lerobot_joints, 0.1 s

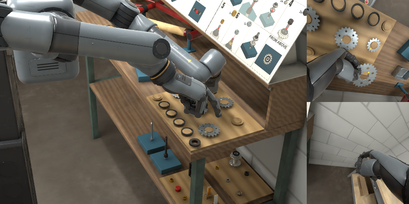R joints 64 147 -75 140 -96 36 -135, 378 -389 363, 9 -3 -100, 94 -34 9, 0, tips 35 77 95, 30 110 121, 6 40 65, -13 38 60. L joints 53 20 -73 61 33 -90 -52, 619 198 92, 32 89 -31, 11 29 95, 0, tips 19 -46 119, 25 -59 123, 6 -56 122, -14 -42 56. Torso joints 793. Base. Camera 53 -1368 1094, 19 81 -56, 97 -22 0
{"right_j1.pos": 64.3, "right_j2.pos": 146.9, "right_j3.pos": -74.9, "right_j4.pos": 140.4, "right_j5.pos": -95.8, "right_j6.pos": 36.4, "right_j7.pos": -134.6, "right_grip.pos": 0, "right_thumb_x.pos": 34.7, "right_thumb_y.pos": 76.7, "right_thumb_z.pos": 94.5, "right_index_x.pos": 29.5, "right_index_y.pos": 110.1, "right_index_z.pos": 120.6, "right_middle_x.pos": 5.6, "right_middle_y.pos": 39.9, "right_middle_z.pos": 64.6, "right_ring_x.pos": -13.0, "right_ring_y.pos": 37.6, "right_ring_z.pos": 59.6, "left_j1.pos": 52.6, "left_j2.pos": 20.3, "left_j3.pos": -73.2, "left_j4.pos": 61.3, "left_j5.pos": 32.7, "left_j6.pos": -90.1, "left_j7.pos": -52.1, "left_grip.pos": 0, "left_thumb_x.pos": 18.7, "left_thumb_y.pos": -46.1, "left_thumb_z.pos": 118.8, "left_index_x.pos": 24.6, "left_index_y.pos": -58.5, "left_index_z.pos": 123.4, "left_middle_x.pos": 5.6, "left_middle_y.pos": -55.8, "left_middle_z.pos": 122.5, "left_ring_x.pos": -13.5, "left_ring_y.pos": -42.4, "left_ring_z.pos": 56.3, "t1.pos": 793.1, "forward.pos": 0.0, "left.pos": 0.0, "turn_left.pos": 0.0}

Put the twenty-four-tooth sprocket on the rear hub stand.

{"right_j1.pos": 64.3, "right_j2.pos": 147.0, "right_j3.pos": -74.9, "right_j4.pos": 140.4, "right_j5.pos": -95.8, "right_j6.pos": 36.4, "right_j7.pos": -134.6, "right_grip.pos": 0, "right_thumb_x.pos": 34.8, "right_thumb_y.pos": 76.7, "right_thumb_z.pos": 94.5, "right_index_x.pos": 29.4, "right_index_y.pos": 109.5, "right_index_z.pos": 120.3, "right_middle_x.pos": 5.6, "right_middle_y.pos": 39.9, "right_middle_z.pos": 64.5, "right_ring_x.pos": -12.8, "right_ring_y.pos": 37.6, "right_ring_z.pos": 59.5, "left_j1.pos": 51.1, "left_j2.pos": 25.9, "left_j3.pos": -70.7, "left_j4.pos": 70.7, "left_j5.pos": 32.8, "left_j6.pos": -95.6, "left_j7.pos": -51.2, "left_grip.pos": 0, "left_thumb_x.pos": 21.7, "left_thumb_y.pos": -68.5, "left_thumb_z.pos": 106.3, "left_index_x.pos": 23.6, "left_index_y.pos": -41.7, "left_index_z.pos": 116.2, "left_middle_x.pos": 5.6, "left_middle_y.pos": -43.1, "left_middle_z.pos": 115.7, "left_ring_x.pos": -13.4, "left_ring_y.pos": -42.1, "left_ring_z.pos": 56.9, "t1.pos": 793.1, "forward.pos": 0.0, "left.pos": 0.0, "turn_left.pos": 0.0}
